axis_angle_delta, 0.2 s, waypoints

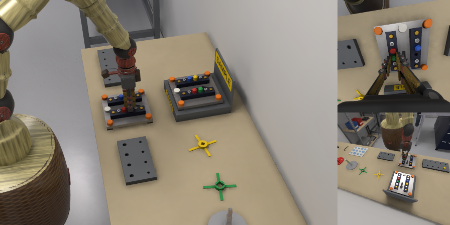R 465 262 67, 1 0 -100, 9 100 0, 15. Base. Camera 308 -1055 1298, 17 70 -69, 97 -23 0

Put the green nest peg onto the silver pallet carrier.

position: -0.1 -0.1 -0.1; rotation: -0.23 0.96 0.17 0.1; gripper: 3.0
base: 0.0 0.0 0.0
